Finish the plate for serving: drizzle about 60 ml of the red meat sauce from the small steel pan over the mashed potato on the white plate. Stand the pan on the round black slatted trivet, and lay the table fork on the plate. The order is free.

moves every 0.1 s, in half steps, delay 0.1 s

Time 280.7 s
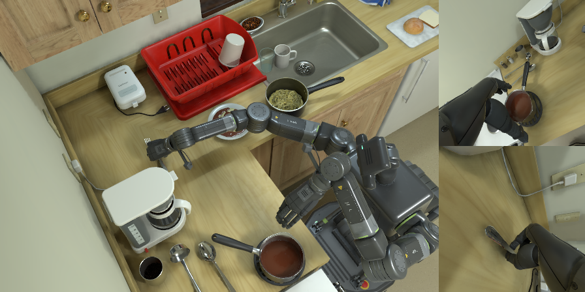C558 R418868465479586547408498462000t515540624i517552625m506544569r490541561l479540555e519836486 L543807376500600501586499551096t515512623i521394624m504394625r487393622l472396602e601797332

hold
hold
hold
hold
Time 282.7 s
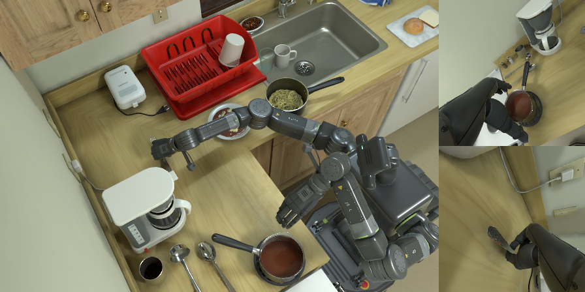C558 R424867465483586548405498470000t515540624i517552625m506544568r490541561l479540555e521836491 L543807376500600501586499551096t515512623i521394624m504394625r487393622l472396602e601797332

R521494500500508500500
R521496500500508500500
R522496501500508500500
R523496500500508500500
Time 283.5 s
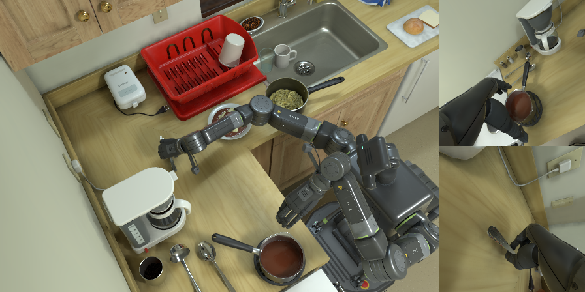C558 R432867465488586550402497481000t515540624i517552625m506544568r490541561l479540555e523836495 L543807376500600501586499551096t515512623i521394624m504394625r487393622l472396602e601797332

R523496500500508500500
R523496500499508498500e502494503
R521496500499508498500e504490502
R521496500500508500500e501496502
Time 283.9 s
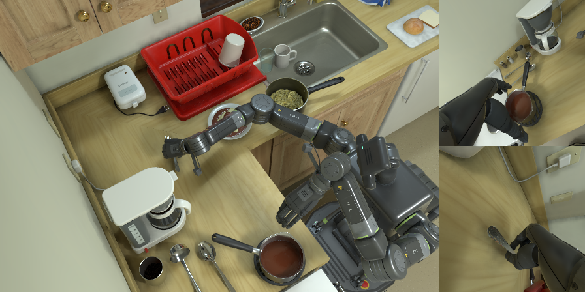C558 R436867466492586551401498487000t515540624i517552625m506544568r490541561l479540555e524834497 L543807376500600501586499551096t515512623i521394624m504394625r487393622l472396602e601797332

R521496500500508500500
R521498500500508500500
R519496501500508500500
R517496502500506500500
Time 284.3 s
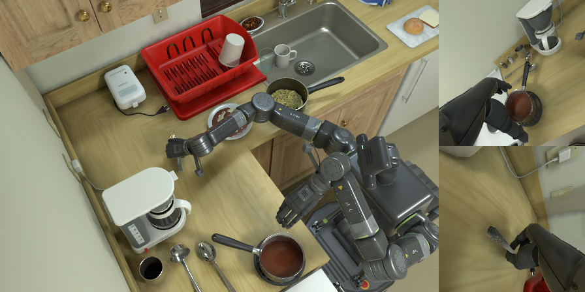C558 R439867466494586551400498493000t515540624i517552625m506544568r490541561l479540555e524835498 L543807376500600501586499551096t515512623i521394624m504394625r487393622l472396602e601797332

R514496501500506500500
R513496499500506500500
R512496497
R511496498500504500500
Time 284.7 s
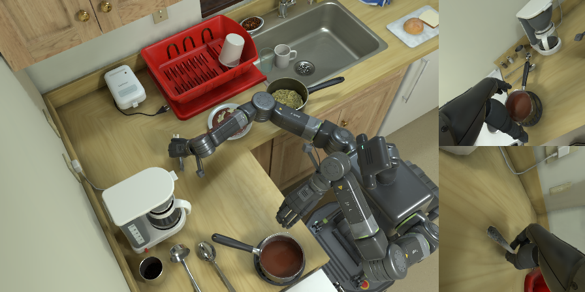C558 R442867466497586551400498497000t515540624i517552625m506544568r490541561l479540555e524835498 L543807376500600501586499551096t515512623i521394624m504394625r487393622l472396602e601797332

R509496499
R508496498
R506496499
R504496500500502500500
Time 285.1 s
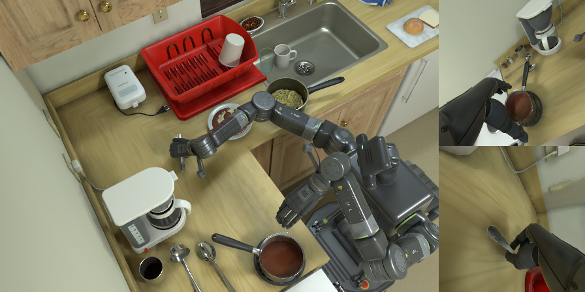C558 R443867466497586551400498498000t515540624i517552625m506544568r490541561l479540555e524835499 L543807376500600501586499551096t515512623i521394624m504394625r487393622l472396602e601797332

hold
hold
hold
hold
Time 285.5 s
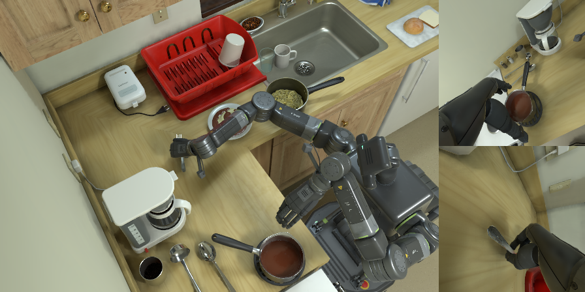C558 R443867466498586551400498499000t515540624i517552625m506544568r490541561l479540555e524835498 L543807376500600501586499551096t515512623i521394624m504394625r487393622l472396602e601797332

hold
R502498499
hold
hold
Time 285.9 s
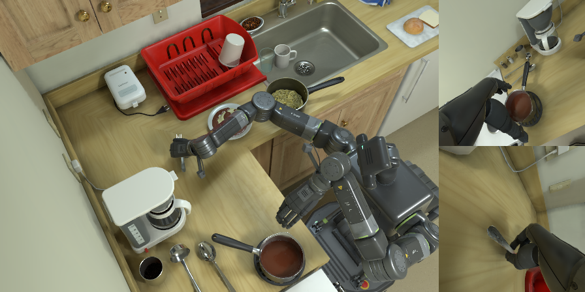C558 R443867466498586551400498499000t515540624i517552625m506544568r490541561l479540555e524835498 L543807376500600501586499551096t515512623i521394624m504394625r487393622l472396602e601797332

hold
Rt500501500i500500499m500500502r500500502l500500502
Rt500499500i500502500m500500504
Rt500493500i499508500m500500505
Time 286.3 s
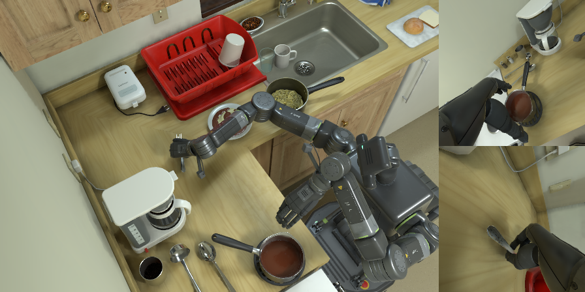C558 R443867466498586551400498499000t515539624i517552625m506544569r490541562l479540556e524835498 L543807376500600501586499551096t515512623i521394624m504394625r487393622l472396602e601797332

Rt500488500i498512500r500500502l500500502
Rt500486500i498514500
Rt500491500r500500502
Rt500496500l500500501
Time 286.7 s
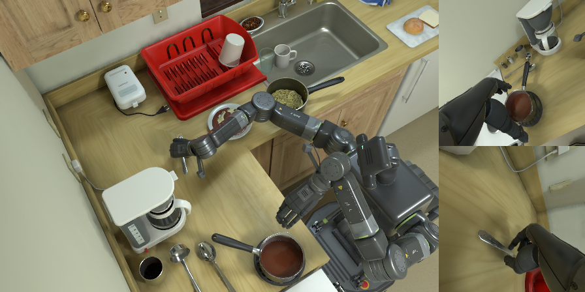C558 R443867466498586551400498499012t515527624i515565625m506544574r490541564l479540559e524835498 L543807376500600501586499551096t515512623i521394624m504394625r487393622l472396602e601797332

Rr500499501
R503494501
R502492499
R502486499
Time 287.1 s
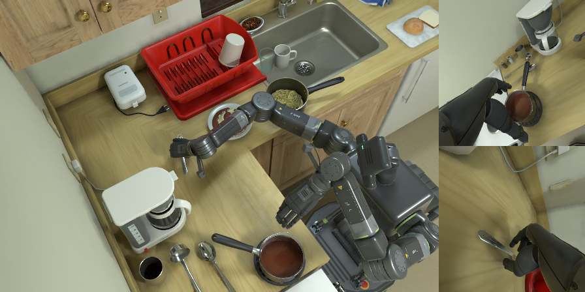C558 R443867466498586551400498499016t515525624i515568625m506544574r490540566l478540559e524835498 L543807376500600501586499551096t515512623i521394624m504394625r487393622l472396602e601797332

R503482498
R504476500
R503470501498498501500
R500466500493498500500t500494500i500506500
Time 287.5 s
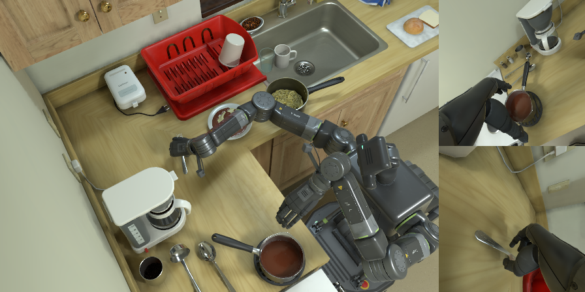C558 R443864466498586551400498499016t515525624i515568625m506544574r490540566l478540559e524833498 L543807376500600501586499551096t515512623i521394624m504394625r487393622l472396602e601797332

R501464502487500498500t500488500i500512500
R500462500483500498500t500483500i500516500
R498458501479498500500t500484500i500516500
R495458503477498500500i500510500
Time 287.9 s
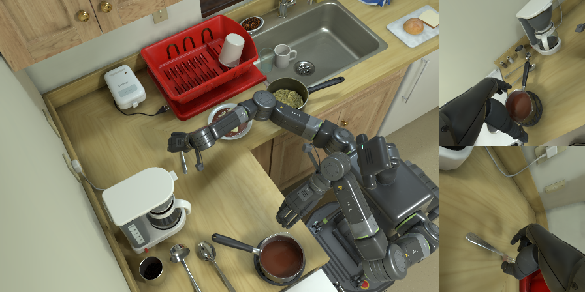C558 R443857466498591542400499498036t515512624i515582625m506544574r490540566l478540559e525832498 L543807376500600501586499551096t515512623i521394624m504394625r487393622l472396602e601797332

R493458504474498499500e504486502
R494460501473498497500
R494458501473498497500
R495464503476498498500
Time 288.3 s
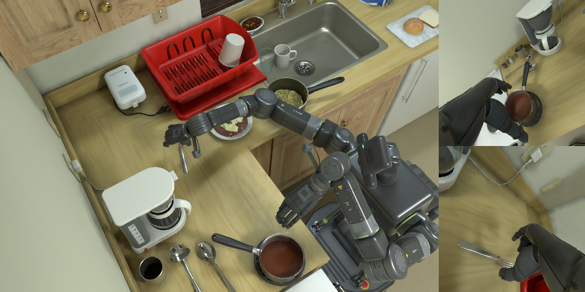C558 R441849466499597525400500497047t515504624i515589625m506544574r490540566l478540559e526829498 L543807376500600501586499551096t515512623i521394624m504394625r487393622l472396602e601796331

R495466503476498498500
R497472502478498499500
R497474502479498500500
R498478501484498500500
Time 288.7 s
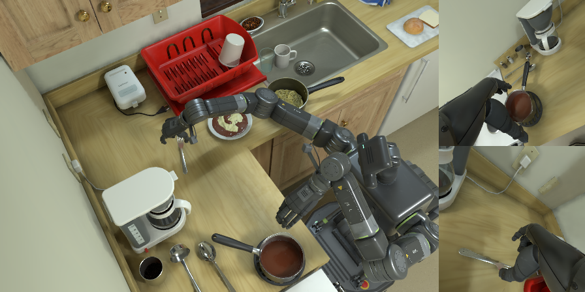C558 R439843466501600509400501495047t515504624i515589625m506544574r490540566l478540559e526828498 L543807376500600501586499551096t515512623i521394624m504394625r487393622l472396602e601796331

R501482502490500499500
R502488499495500499500
hold
hold
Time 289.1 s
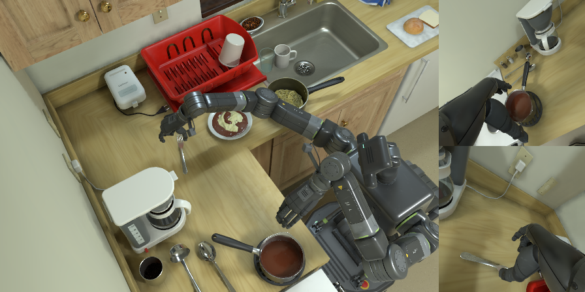C558 R439840466502600501400502495047t515504624i515589625m506544574r490540566l478540559e526827497 L543807376500600501586499551096t515512623i521394624m504394625r487393622l472396602e601796331

hold
R503498501 L504496500
L504492500
R502500499e503494501 L505486501
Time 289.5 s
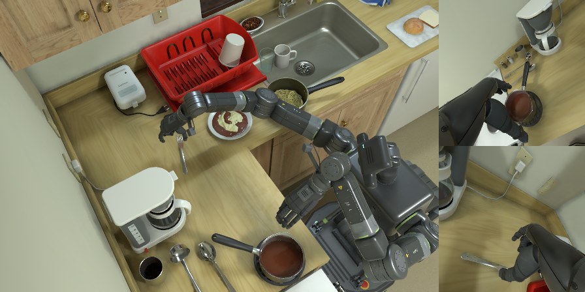C558 R439840466501600501400502495047t515504624i515589625m506544574r490540566l478540559e526827497 L543807376500600501586499551096t515512623i521394624m504394625r487393622l472396602e601796331

Re506486503 L505480501
Re507480505 L507474500e502480508
Re507482505 L506472499e501480506
Re507478505 L503466498e502474508
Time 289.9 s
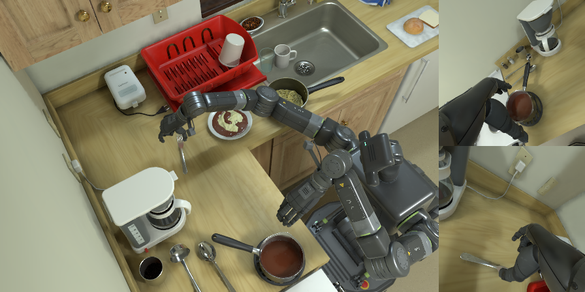C558 R439841466501600502400502495047t515504624i515589625m506544574r490540566l478540559e527825498 L544803376500600501586499551096t515512623i521394624m504394625r487393622l472396602e602793332

Re508476507 L502464499e502472508
Re508474507 L503462501499500503500e505468509
Re508474507 L504458500e505466509
R504500500e504486502 L503464498e500478512
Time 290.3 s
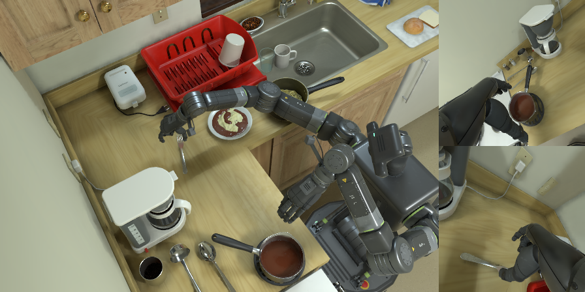C558 R438841466501600502400501495047t515504624i515589625m506544574r490540566l478540559e529818500 L544795377499600501586500551096t515512623i521394624m504394625r487393622l472396602e604786334

Re506482503 L502460496e498474513
R502494499e509472504 L502458499500500500500e502466511
Re508472502 L504460500e503466510
Re508472502 L504462500e503466510
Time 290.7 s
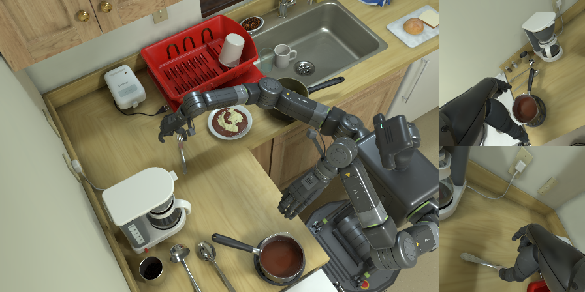C558 R439841466501600502400502495047t515504624i515589625m506544574r490540566l478540559e530814501 L544787376499600501586500551096t515512623i521394624m504394625r487393622l472396602e604780336

Re505472501 L502462499e502466508
Re507470500 L501460497e502464508
Re507468500 L501456497e502462508
Re507468500 L503458498e502462508
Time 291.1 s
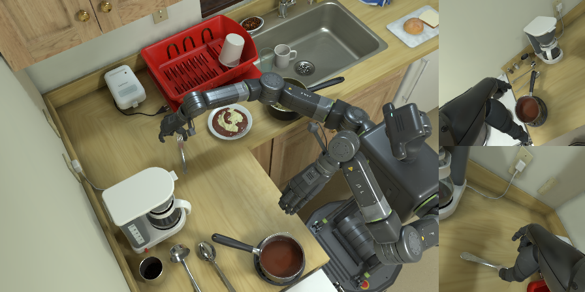C558 R439841466502600502400502495047t515504624i515589625m506544574r490540566l478540559e532807501 L544779376499600501586500551096t515512623i521394624m504394625r487393622l472396602e605772337

R503496498e507468500 L503460498e502462508
Re504470500 L502466499e501466506
Re504476500 L502468499e500470504
R503494501e503480501 L502472499e499474505
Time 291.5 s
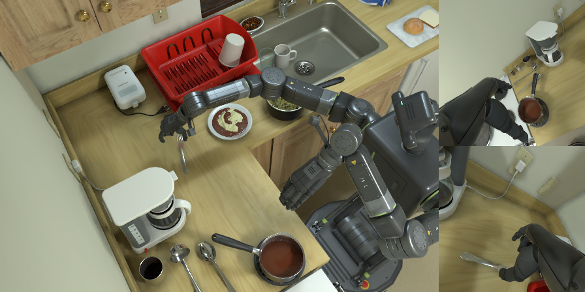C558 R439841466502600502400502495047t515504624i515589625m506544574r490540566l478540559e533801501 L544772376499600501586500551096t515512623i521394624m504394625r487393622l472396602e606765338

Re503484501 L503476498500500500500e500478504
L503482498e499486505
L503486498e499490505
R503494498 L503490498
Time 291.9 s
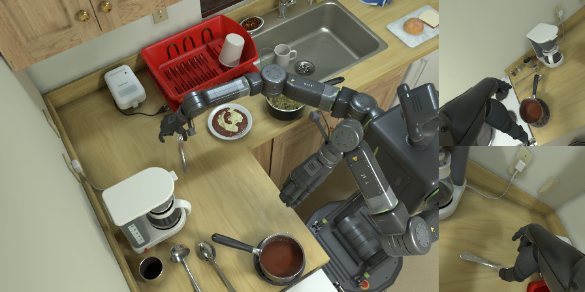C558 R439841466502600502400502495047t515504624i515589625m506544574r490540566l478540559e533798501 L543768376500600501586500551096t515512623i521394624m504394625r487393622l472396602e606762338

L503496498
hold
hold
hold
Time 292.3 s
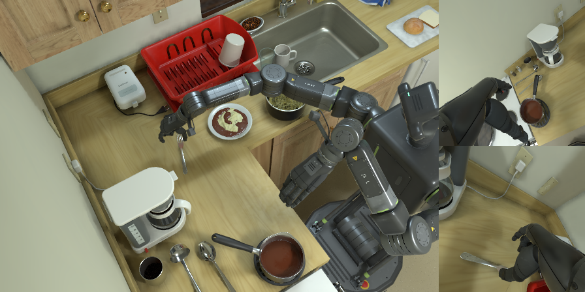C558 R439841466502600502400502495047t515504624i515589625m506544574r490540566l478540559e533798501 L543767376500600501586500551096t515512623i521394624m504394625r487393622l472396602e606762338

hold
Rt500498500i501503500m500499504
Rt500493501i504508501m499504523
Rt500488500i506510500m498528544
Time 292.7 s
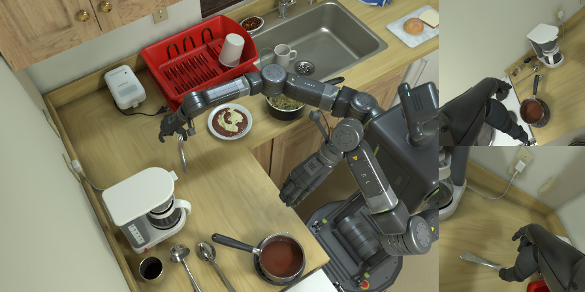C558 R439840466501600502400502495049t515503624i515591625m506543576r490540566l478540559e533798501 L543767376500600501586500551096t515512623i521394624m504394625r487393622l472396602e606762338

Rt500486499i506510500m499552545
Ri505509498m499553528
Rm502538508
Rm502518500
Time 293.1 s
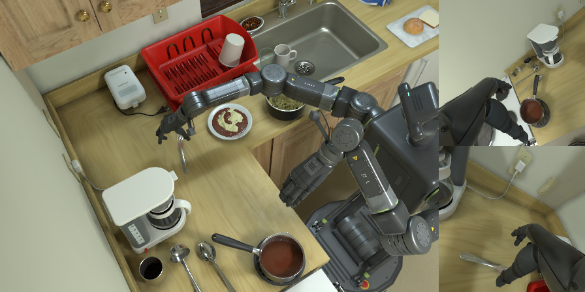C558 R439840466501600502400502495095t515489623i523604625m505594626r490540566l478540559e533798501 L543767376500600501586500551096t515512623i521394624m504394625r487393622l472396602e606762338

hold
Rt500502501i500499501m501500500
Rt500510501i500490501m500492500
R504498500t500516501i500484501m500488500
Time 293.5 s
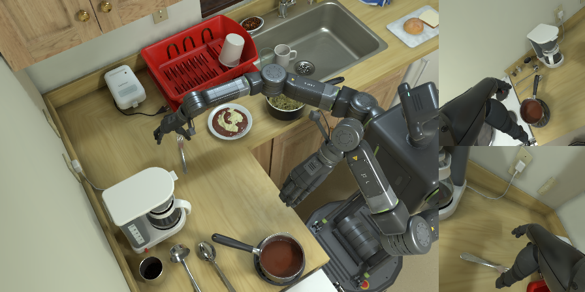C558 R439840466501600502400502495096t515489623i523605624m506605625r490540566l478540559e533798501 L543767376500600501586500551096t515512623i521394624m504394625r487393622l472396602e606762338

R504502500m500488500
R504504500t500512500i500489500m500488500
R507506500501498502500t500512500i500488500m500488500
R507508500t500515500i500487500m500488500
